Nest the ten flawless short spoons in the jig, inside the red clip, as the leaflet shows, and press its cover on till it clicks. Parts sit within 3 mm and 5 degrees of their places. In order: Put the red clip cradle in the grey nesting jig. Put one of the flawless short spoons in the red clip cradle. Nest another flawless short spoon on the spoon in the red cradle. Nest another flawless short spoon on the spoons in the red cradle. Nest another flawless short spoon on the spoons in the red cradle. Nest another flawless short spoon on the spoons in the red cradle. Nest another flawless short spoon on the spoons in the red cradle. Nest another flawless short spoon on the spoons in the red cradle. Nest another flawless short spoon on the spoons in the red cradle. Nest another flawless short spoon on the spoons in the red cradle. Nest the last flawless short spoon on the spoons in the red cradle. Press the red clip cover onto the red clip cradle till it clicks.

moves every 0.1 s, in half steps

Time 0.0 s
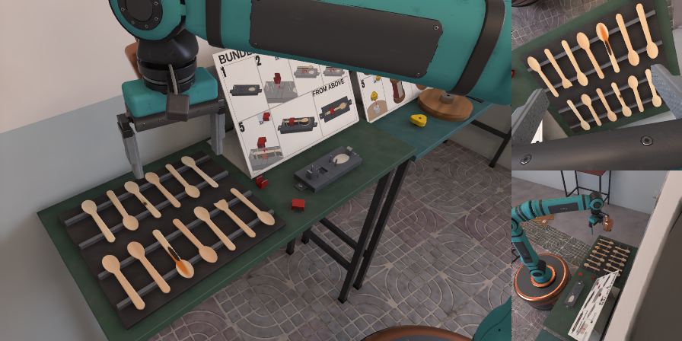C541 R473590360500600500413500451110

R503498499
E507510
E523535
E542564
E554583
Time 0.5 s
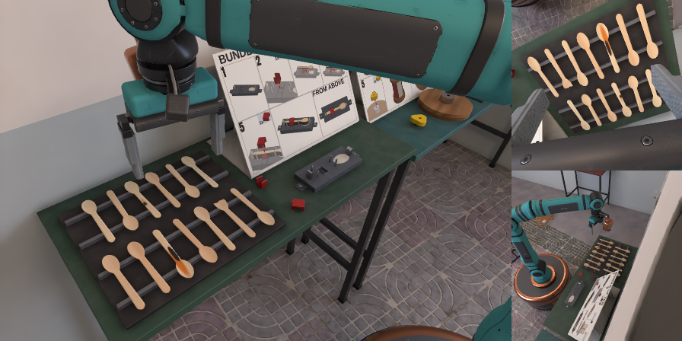C541 R473590360500600500413500451110

E553580
E537556
hold
hold
hold
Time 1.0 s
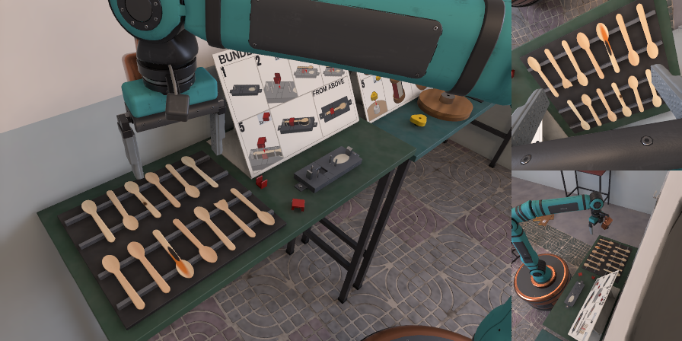C541 R473590360500600500413500451110

hold
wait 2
R505498503502504501460
R510502510505508503460
R518512526510518506460
R527522542516528509460
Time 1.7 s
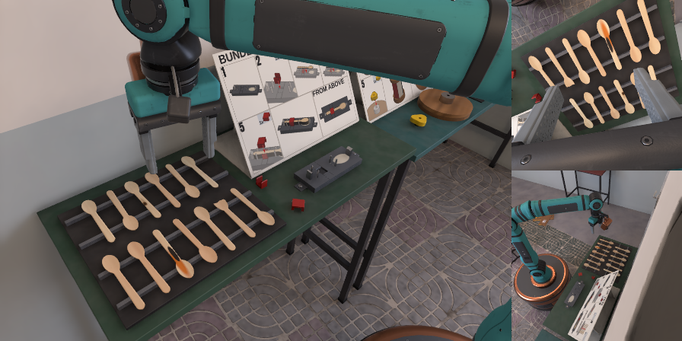C541 R474590361499600502411500455069

R533530555522536509468
R534534560525540509500
R534536561527540508500
R537538560527542507500
R538542561528542505500
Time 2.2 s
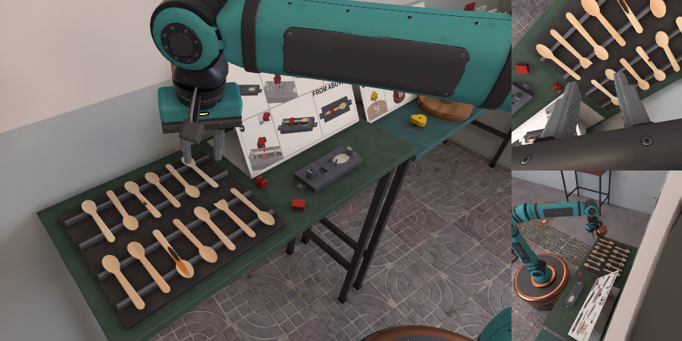C541 R481598374496598520402500481037

R537544560528542503500
R537546561528542502500
R536548560528542500500
R536550560528542496500
R536552560528542494500
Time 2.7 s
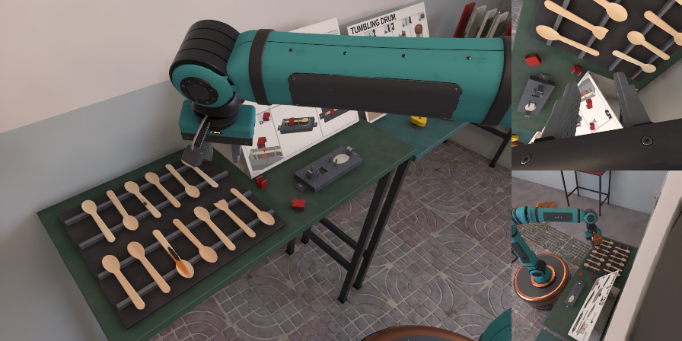C541 R488608387504592538401500512037

R535554560527542493500
R538556560527542493500
R537556559527542491500
R535560558526542490500
R535562557525542488500
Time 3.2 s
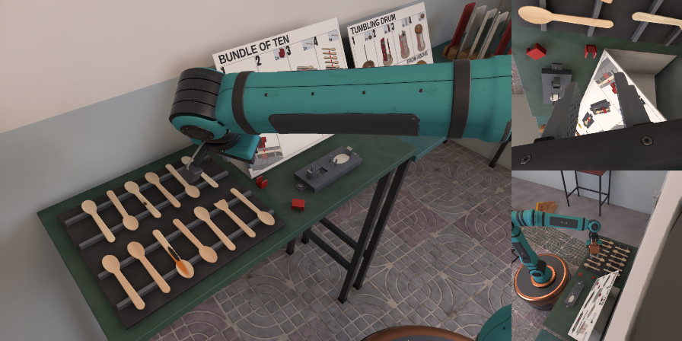C541 R495621399523583551409500542037

R536564558525542487500
R536566558523542483500
R533566557522542482500
R530562552520540483500
R528556547516534485500
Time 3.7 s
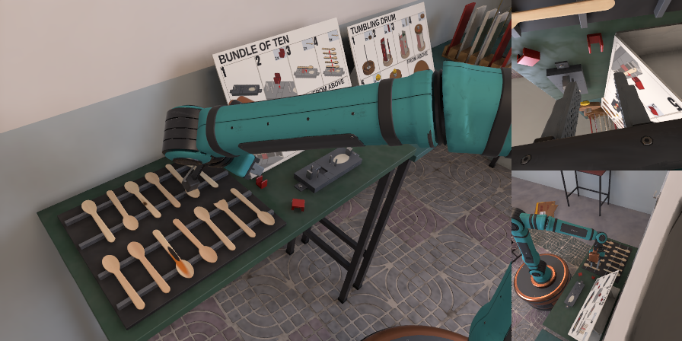C541 R501634411545571553424500565037

R521538532512524489500
R514524520507514493500
hold
R504502504501504499500
hold
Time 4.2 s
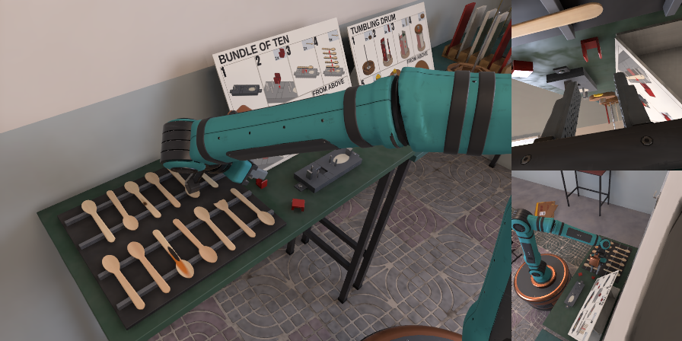C541 R504641416557565551434500575037

hold
R501498498
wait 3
R504496498
hold
R504494498
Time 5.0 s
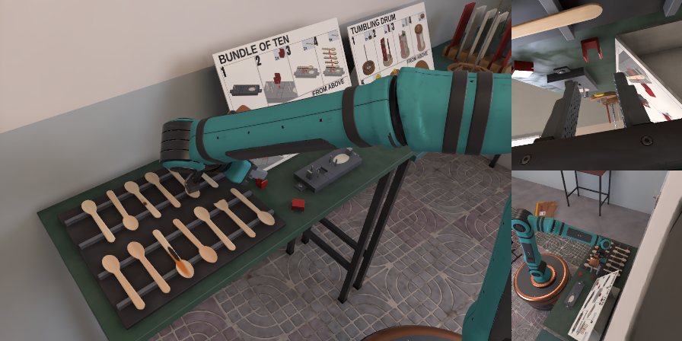C541 R504641416558565550435500576037

hold
hold
hold
R507504504
R513512509
R519524514500502500500
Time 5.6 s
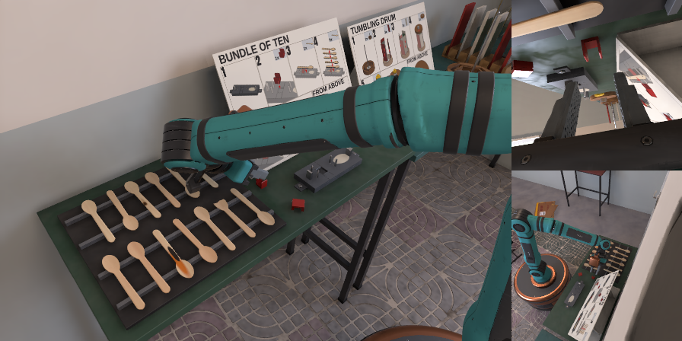C541 R505641417558565550435500576037

R522532517
R521536515500502500500
R518536513500502500500
R512530508
R506522502
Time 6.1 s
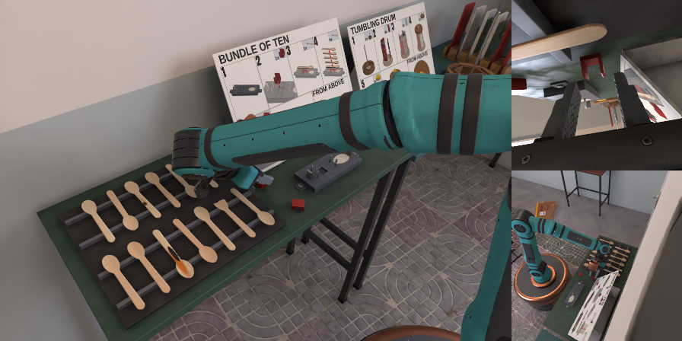C541 R508649420559564549436500577037

hold
R501504498
hold
R503500500500500500475
hold
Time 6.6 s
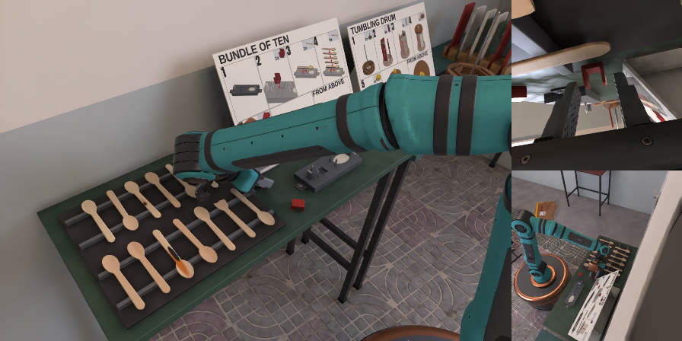C541 R509651420559564549436500577034

hold
hold
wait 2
R501488498
R501476498
R503450500
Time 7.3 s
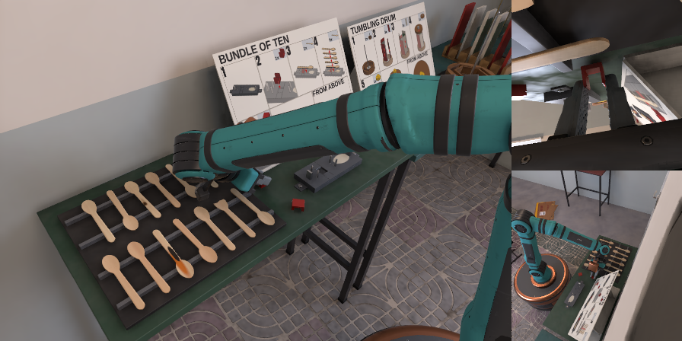C541 R508649420559564549436500577020

R507430501
R526428506
R549440513
R584460524
R609474532
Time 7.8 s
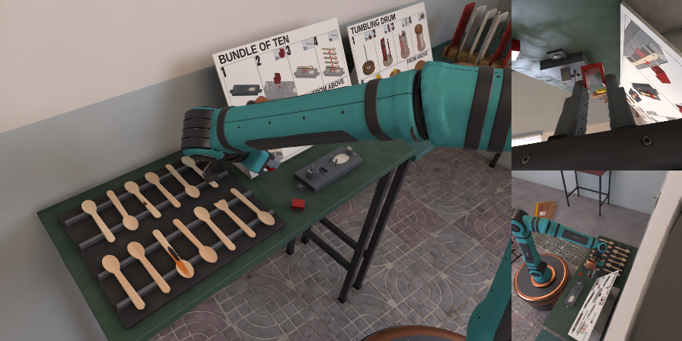C541 R515637422559565549436500577020

R627490536500498500500
R628502537
R621512534
R604518529
R574516521
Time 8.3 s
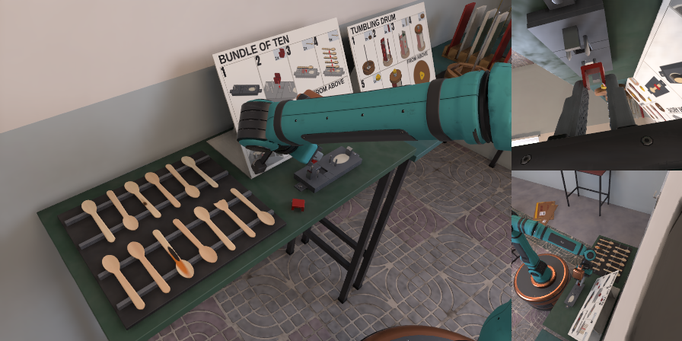C541 R540638429558565549435500576020

R546512513
R522506505
R510500501502498501490
hold
hold
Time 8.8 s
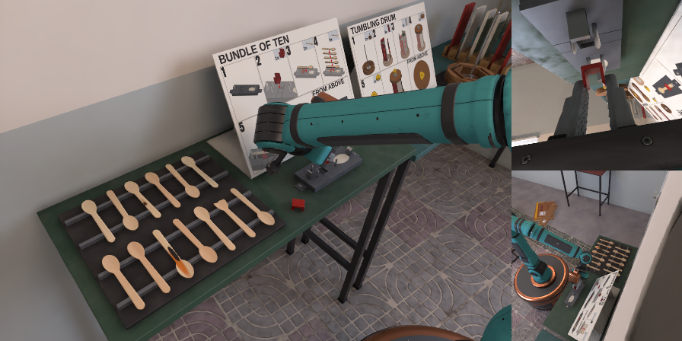C541 R546640431558565550435500576020

R501498498500500500500
hold
hold
hold
R503504500
R502510501500502500500
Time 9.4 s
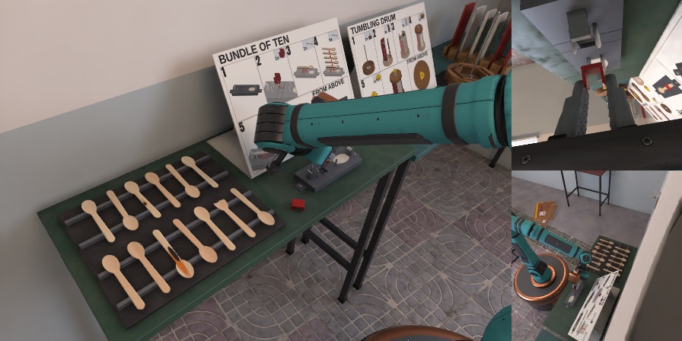C541 R546640431558565550434500576020

R502518501
R501522498
R501524498
R501524498
R501522498
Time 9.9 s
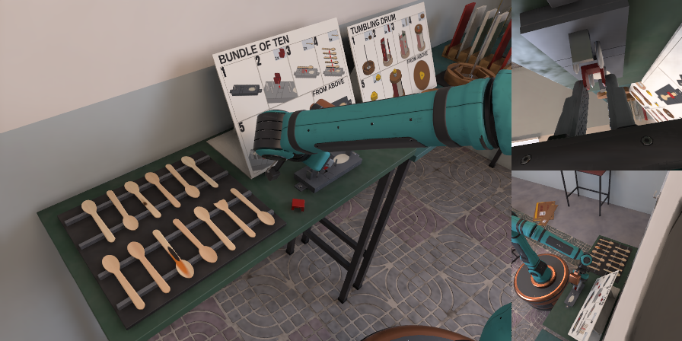C541 R546645431558565550435500576020

R501516498
R501512498
R501508498
R503506500
R503502500500500500517
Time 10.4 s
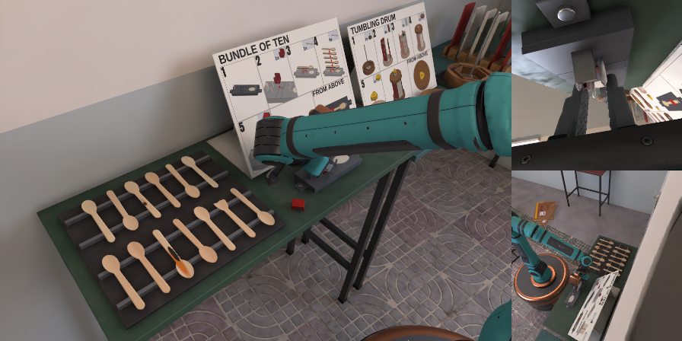C541 R546648431558565550435500576020

hold
R501500498
hold
hold
hold
R503492500
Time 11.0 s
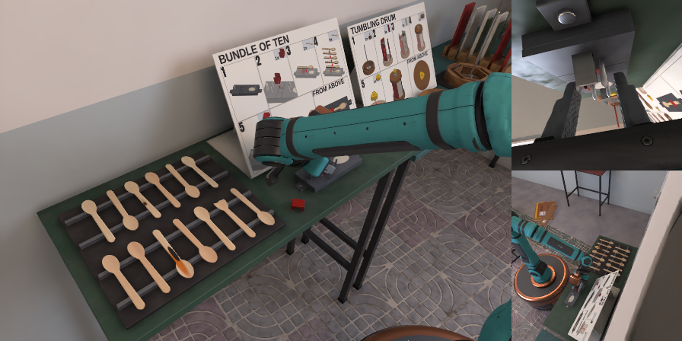C541 R546648431558565549435500576037

R503484500
R501470498
R500458497500498500500
R495458490500492500500
R489464482500482500500
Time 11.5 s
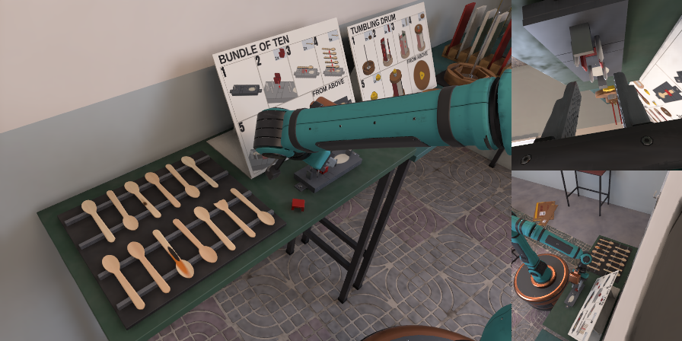C541 R545642431557565551433500574037

R481472470500470500500
R473478461500462500500
R468482456501456501500
R466484455501454502500
R468488454500452500500
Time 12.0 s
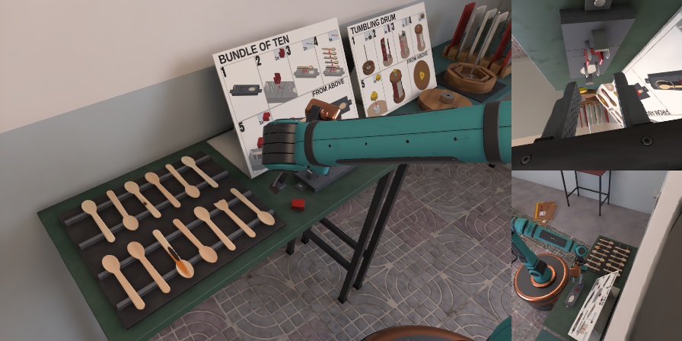C541 R540638423542564564417500555037

R466488453500452500500
R466490453500452500500
R466492452499452503500
R466494451499452503500
R466496452499452503500
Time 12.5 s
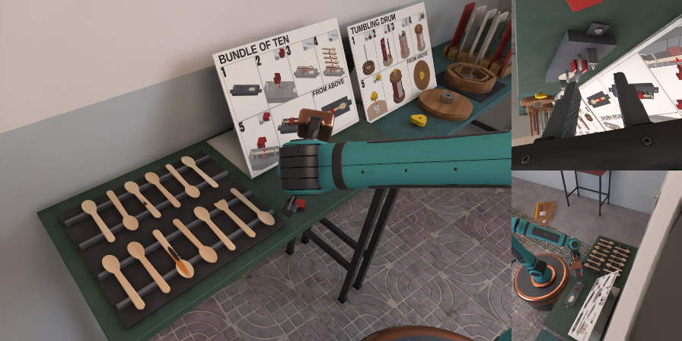C541 R532636413516564575402500520037

R465498451500452500500
R465498451500452500500
R467500451500452502500
R467500451500452502500
R466504451500452502500
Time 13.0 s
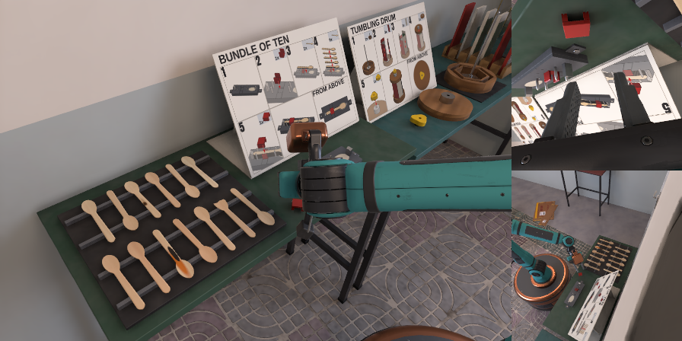C541 R524637403489564576401501486037

R465504450500452502500
R464506451500452502500
R465508450500452502500
R466510451500452500500
R467512450500452500500
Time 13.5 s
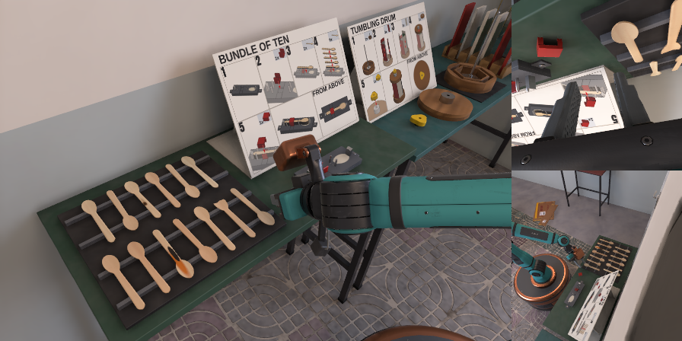C541 R517639392464564568412501453037

R469512454499456502500
R473510459499460502500
R481508471497472501500
R488504483497482500500
R494500492
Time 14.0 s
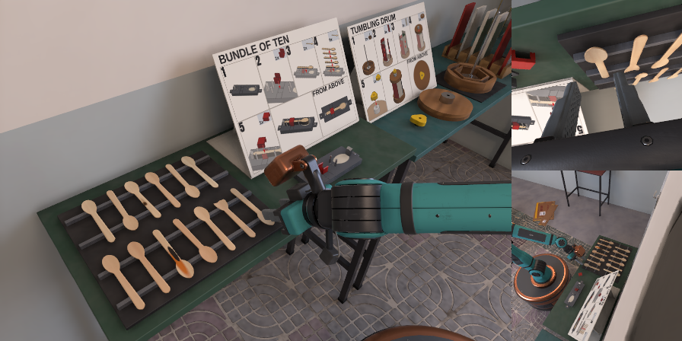C541 R512641386450565558425500434037

hold
R500498497
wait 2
R495504503
R491510508
R484520515
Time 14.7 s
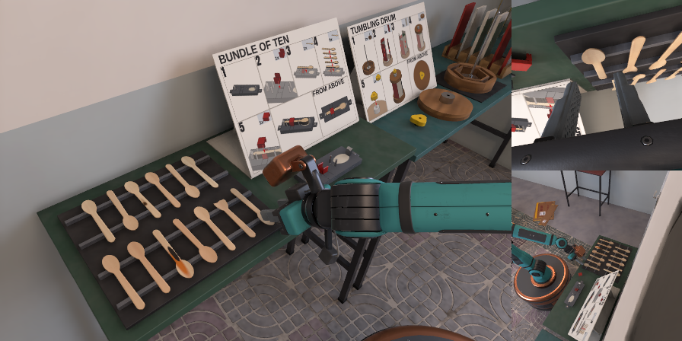C541 R511641386449565557425500434037

R480528520
R483532519501500501500
R487530515
R493524507
R497518503
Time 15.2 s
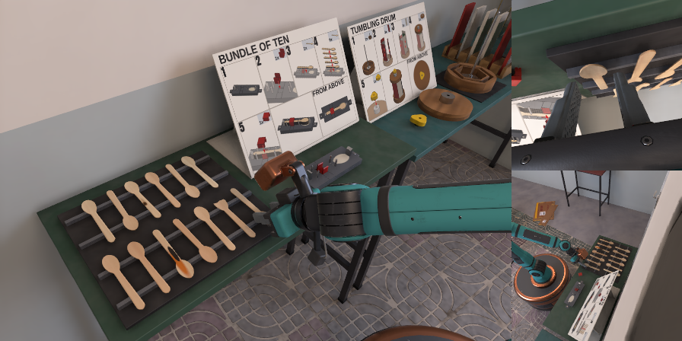C541 R508648390449564557425500434037

R500510500
hold
R501502499
hold
hold
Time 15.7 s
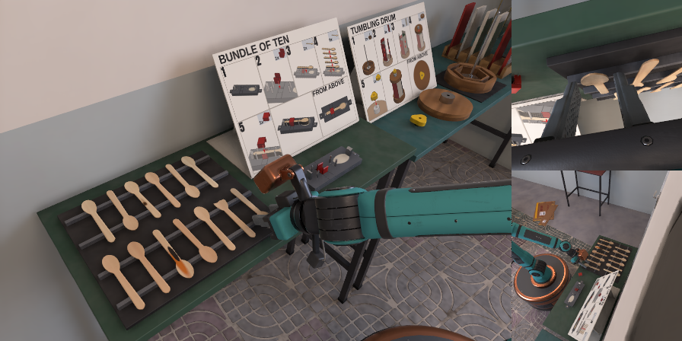C541 R508649390449564557425500434037

R501498499500500500488
hold
hold
hold
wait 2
R501490499
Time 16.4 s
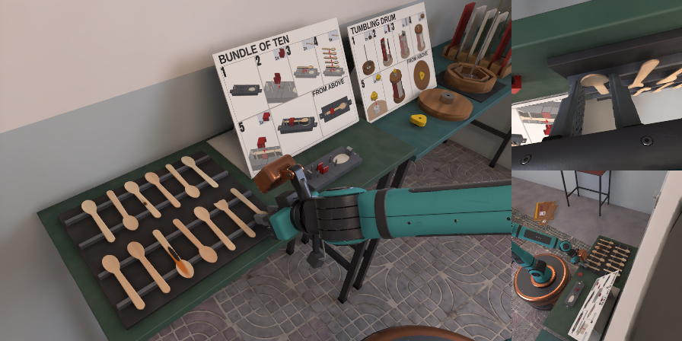C541 R508649390449564557425500434027

R501482499
R501466499
R501454499500498500500
R504454501499496499500
R507462507497494497500
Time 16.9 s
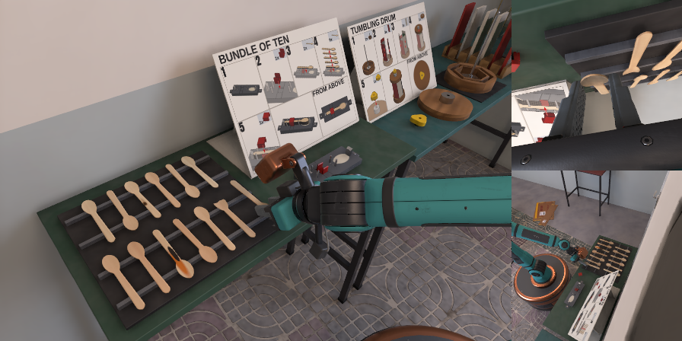C541 R508642390448565556426500433027

R513478512497490494500
R515486516497486494500
R517490517494484494500
R518490518496484496500
R518490519494484494500
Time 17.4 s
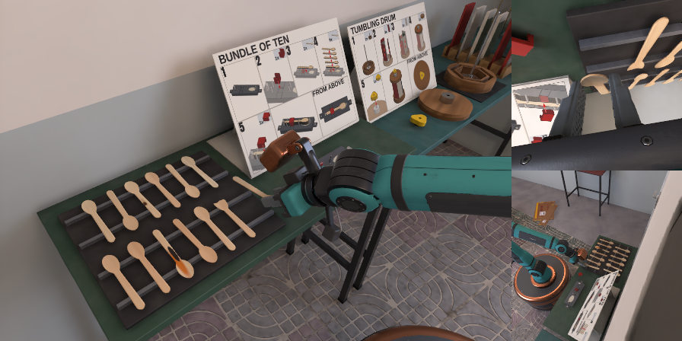C541 R511640394446569549433500425027

R519490518496482496500
R520492520495482494500
R522492521496480493500
R524490524497478492500
R526490528497474492500
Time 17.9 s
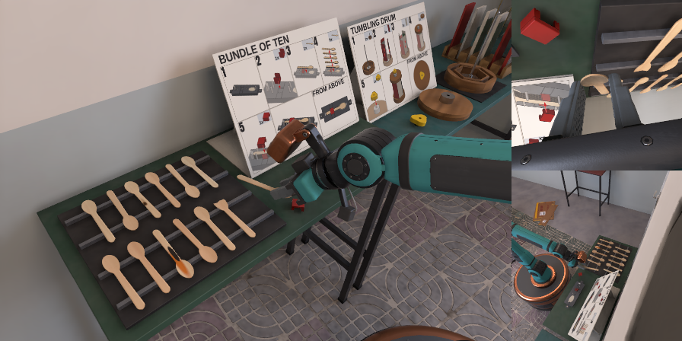C541 R515638399443573538445500417027

R533490533495470493500
R536492538495464492500
R544490544495460491500
R548490550498454492500
R551492552499452494500
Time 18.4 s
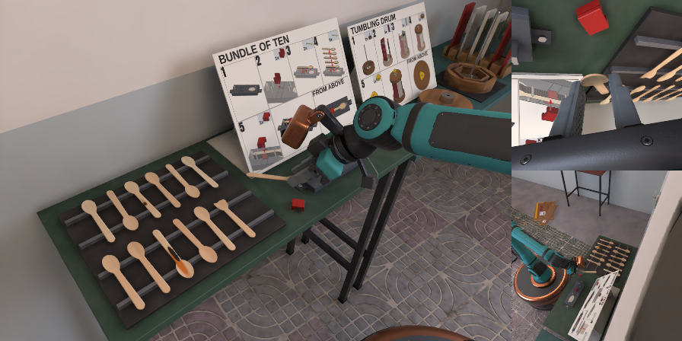C541 R524637408440577519470500405027

R554494555500450494500
R555496555499450496500
R556498556500450498500
R557500553500450502500
R557504553500450504500
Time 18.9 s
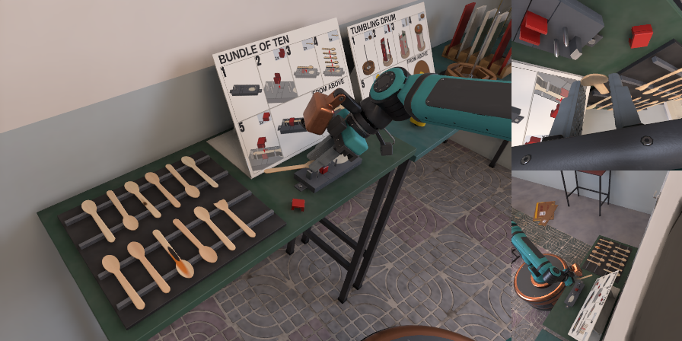C541 R535637419437578497506500400027

R557506555500450506500
R557508556497450506500
R558510554496450510500
R557512553495450511500
R557514552494452513500
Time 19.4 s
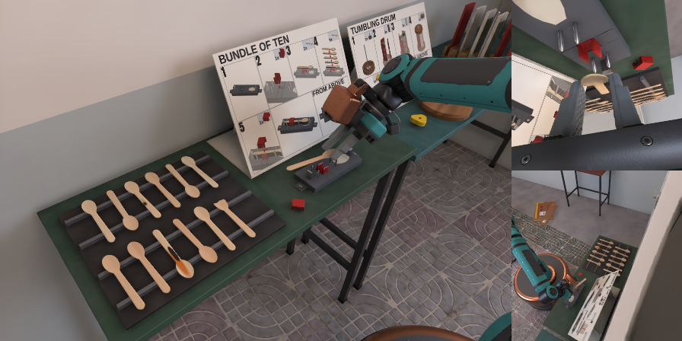C541 R547638431437573473541501409027

R555516550490454513500
R551516547489458513500
R542514540489462512500
R530510527492472509500
R518506516495482504500
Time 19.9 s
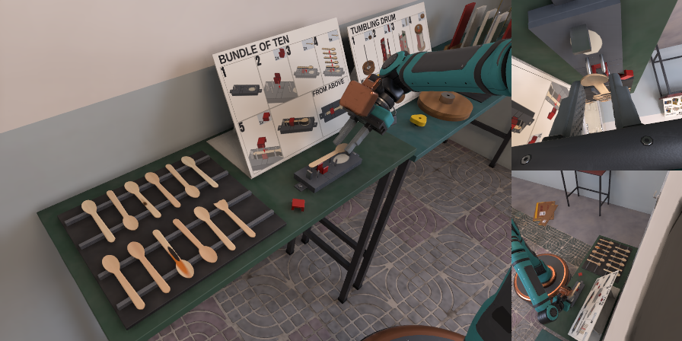C541 R556641440441564452563500423027

hold
hold
R501500498
R500500497500500500500
hold
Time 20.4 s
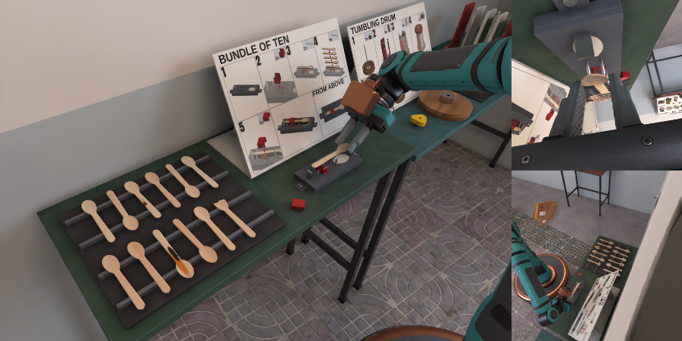C541 R557642441442564450565500424027

hold
R500504497
R500510497
R500518500
R500524500
R500526500
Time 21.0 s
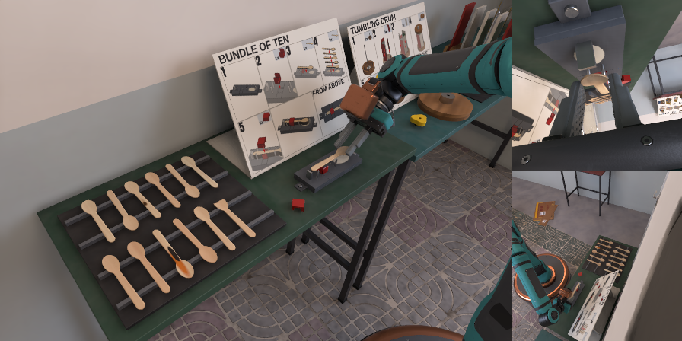C541 R557644441442564450565500424027

R500524497
R500520497
R500514497
R500508497
R500502497500500500510
